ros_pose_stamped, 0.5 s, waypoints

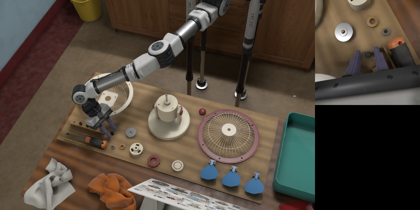R 846 -280 33, 13 50 -86, 97 -25 0, 30. Base. Camera 1413 268 1297, -50 -27 -83, -36 93 -8
pose: {position: {x: 0.8455, y: -0.2801, z: 0.0326}, orientation: {x: -0.763, y: -0.588, z: -0.212, w: 0.164}}
gripper: {position: 0.0298}
base: {forward: 0.0000, left: 0.0000, turn_left: 0.000}

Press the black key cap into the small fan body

pose: {position: {x: 0.8451, y: -0.2805, z: 0.0355}, orientation: {x: -0.764, y: -0.587, z: -0.212, w: 0.164}}
gripper: {position: 0.0000}
